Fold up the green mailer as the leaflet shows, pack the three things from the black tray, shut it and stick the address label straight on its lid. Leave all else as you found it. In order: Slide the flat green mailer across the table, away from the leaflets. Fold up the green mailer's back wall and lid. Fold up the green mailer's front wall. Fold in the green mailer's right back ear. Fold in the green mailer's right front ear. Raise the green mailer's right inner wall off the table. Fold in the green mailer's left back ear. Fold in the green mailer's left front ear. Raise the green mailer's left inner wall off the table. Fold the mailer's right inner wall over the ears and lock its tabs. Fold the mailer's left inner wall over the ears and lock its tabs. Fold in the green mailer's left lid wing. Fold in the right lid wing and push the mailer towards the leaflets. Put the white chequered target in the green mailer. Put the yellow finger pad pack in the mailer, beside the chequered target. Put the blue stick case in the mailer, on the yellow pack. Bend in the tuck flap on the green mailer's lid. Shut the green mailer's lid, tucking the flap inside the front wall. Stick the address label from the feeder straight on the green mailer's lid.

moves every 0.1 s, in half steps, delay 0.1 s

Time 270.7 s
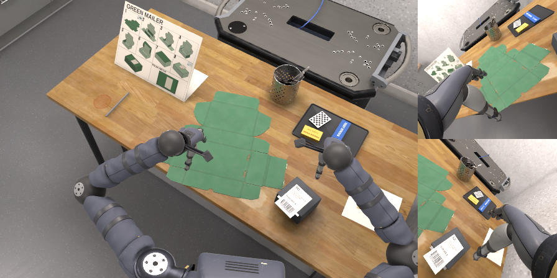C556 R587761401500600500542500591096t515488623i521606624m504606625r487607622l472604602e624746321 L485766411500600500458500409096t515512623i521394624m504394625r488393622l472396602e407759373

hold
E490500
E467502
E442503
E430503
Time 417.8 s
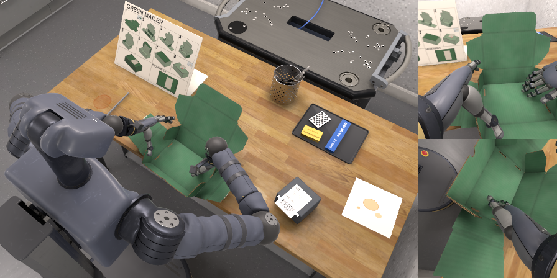C556 R501819412535587465442550564028t556604574i526639602m505654601r482644598l460623585e535760345 L452803448550583476458499409096t515536606i526358599m504364613r488369604l470376584e337757451

hold
Ri500503496 Lm500498499
Lm500497499
Rm505492508
Lm500498499
Lm500497498
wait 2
R490512490485508493500 L501510504501504504500m500498499
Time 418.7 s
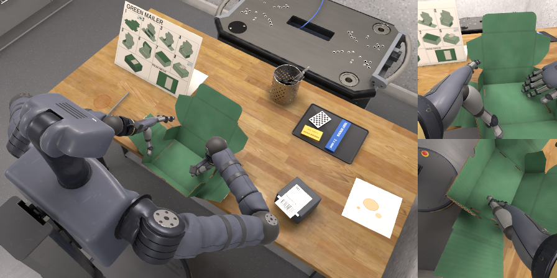C556 R501819412535587465441550564028t556604574i526640601m504654601r482644598l460623585e535760345 L452803448550583476458499409096t515536606i526358599m504357610r488369604l470376584e337757451

R478508486483522490500 L499522508498510511500
R472508485482530488500m505492508 L498528511496512515500m500498499
R471508487480532490500 L498528511496512515500m500498498
R471508484480532490500 L497528510495512514500m500498498
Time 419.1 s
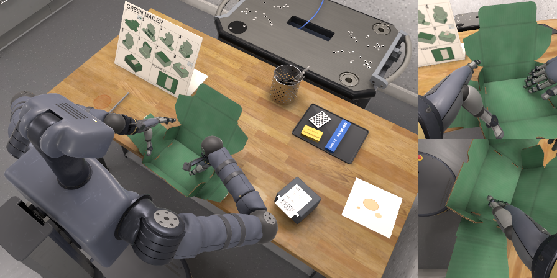C556 R498818410531585457453553570028t556604574i526640601m505653603r482644598l460623585e533761346 L451807449543586472453495412096t515536606i526358599m504354609r488369604l470376584e339756453

R471508484480530490500 L497528510492512513500m500498499
R481510487481520491500m503494506 L499526506489512513500
L502520503485510511500m500499499
Rm503494506 L499512496487506507500m500499499
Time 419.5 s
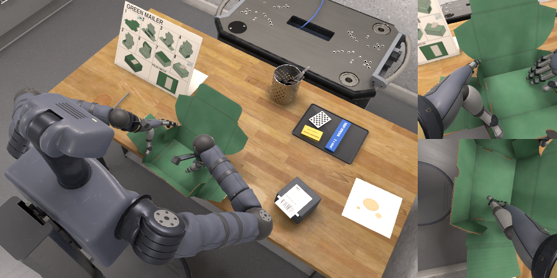C556 R492817409524582447471558576028t556604574i526641601m506653603r482644598l460623585e531763349 L450813450532588464446486417096t515536606i526358599m504352607r488369604l470376584e342754455

R499516491486498498500 L495504486497502502500
L492502481
Rm502495506 L490502483502498499500
L491504484502498499500m501500501
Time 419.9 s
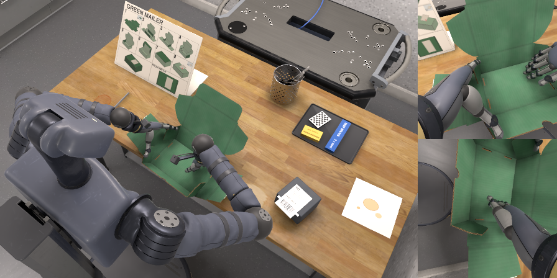C556 R492817409524581447472558576028t556604574i526641601m505653602r482644598l460623585e531763349 L449814447528587459444480419096t515536606i526358599m504350605r488369604l470376584e342754456

L490506483m502501501
Rm503495505 L490506483m503502502
Rm503494506 L490506483m503504503
Rm503495505 L491508484498502501500i500501501m503504504
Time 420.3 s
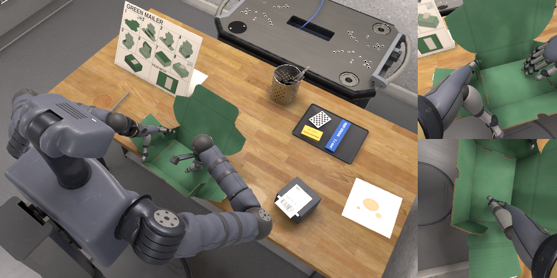C556 R492817408524581447472558576028t556604574i526641601m505653603r482644598l460623585e531763349 L447815444529587461445482419096t515536606i526358599m504349605r488369604l470376584e340755454

L491510484m504505505
L497514485503498498500i499500500m504506506e498506494
L505520489510494493500i498499499m504507507
Rm503495505 L509520491511492492500i497498497
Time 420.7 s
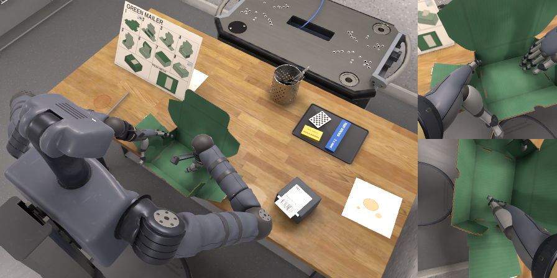C556 R492817408524581447472558576028t556604574i526641601m505653603r482644598l460623585e531763349 L445817440530588462445483418096t515536606i528360600m504350605r488369604l470376584e338755453

L506516495511494495500i495497496m503507506
Rm503495504 L506512498508496497500i494497496m503506505
Li494496496m503505504
Rm503496505 L503504500i495498498m505505505
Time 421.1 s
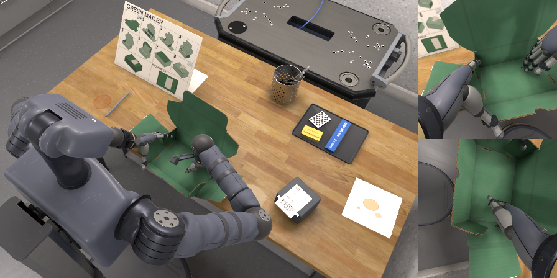C556 R492817408524581447472558576028t556604574i526641601m504653602r482644598l460623585e531763349 L446820440536589472449493414096t515536606i526359599m503351606r488369604l470376584e338760449

Rm503494506 Li497500500m506505505
R501514494 Li499501501
Rm503495505 L501504502496502498500m502502502l500500499
Rm503496505 Li500498498m500500499
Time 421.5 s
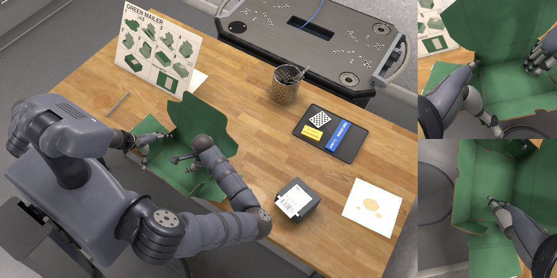C556 R492817408524581447472558576028t556604574i526641601m504653602r482644598l460623585e531763349 L446820440536589472450494414096t515536606i525358598m503350606r488369604l470376584e338761449

L502504499495500496500i499497496m500498498l499498497
Rm503495506 L502502499495498496500i499497495m500498497
L501502502495498494500i499496495m501497496
Rm502495505 L500502500496498491500i498501499m502504500l499498497
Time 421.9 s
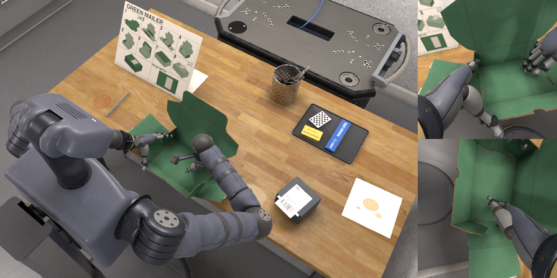C556 R492817408524581447472558576028t556604574i526641601m505653602r482644598l460623585e531763349 L446820439539587471450493414096t515536606i525355595m502348602r488369604l470376585e337761448

L499502498496498491500i496507506m503511500
L499500498496498491500i495513511m503516502l500499498
L500500500497498492500i495516511m504520503
Rm502496505 Li495515509m504517505
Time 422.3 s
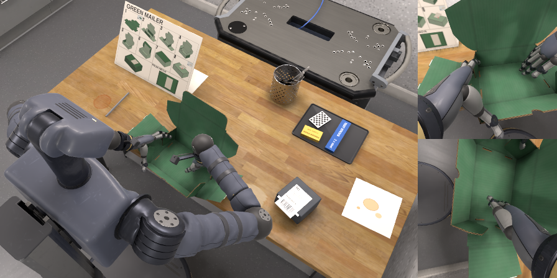C556 R492817409524581447471558576028t556604574i526641601m505653602r482644598l460623585e531763349 L446820439545584469451494413096t515536606i524362600m501356600r488369604l470377585e335761446

L502502499i495511506m505514504
Lm505510504
Li495500500m506510505
Rm502497504 Li495497498m506509506
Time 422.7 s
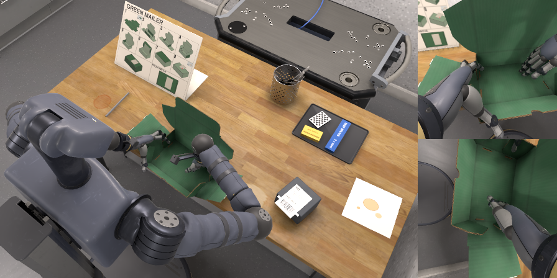C556 R492817408524581447471558576028t556604574i526641601m504653603r482644598l460623585e531763349 L446820439547583469452495413096t515536606i522379611m501368602r488369604l470377586e334761446

Li495495497m507509507
Rm502497503 L503504500i495493496m507510508
Rm502496504 L505508504i494492495m508512509
R501508494m503497503 Li494491494m508512509
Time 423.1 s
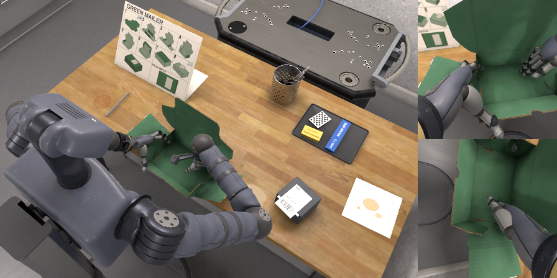C556 R492817408524581446472559576028t556604574i526641601m504653603r482644598l460623585e531763349 L446819438547583470452495413096t515536606i522378611m501368603r488369604l470377586e334761446

R502498496 L505508504i493490493m509512509
R504474495490496500500 Li492489493m509513510
R509438489498492504500 L503508500i492490492m509514509
R518412480507488507500m499503496 Lt499499501i491491492m509515509
